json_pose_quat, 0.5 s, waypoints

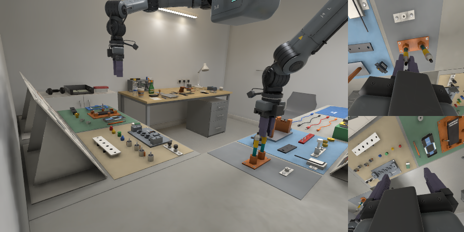R 577 -161 286, 0 0 -100, 0 -100 0, 94. L 121 368 114, 0 0 -100, 100 -8 0, 16. Base. Camera 719 844 360, -40 -87 -28, -91 40 4
{"right": {"position": [0.577, -0.161, 0.286], "rotation": [0.000, 1.000, 0.000, -0.001], "gripper": 0.094}, "left": {"position": [0.121, 0.368, 0.114], "rotation": [0.001, -0.734, -0.679, 0.002], "gripper": 0.016}, "base": [0.000, 0.000, 0.000]}

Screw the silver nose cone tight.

{"left": {"position": [0.122, 0.369, 0.114], "rotation": [0.001, -0.734, -0.679, -0.002], "gripper": 0.027}}
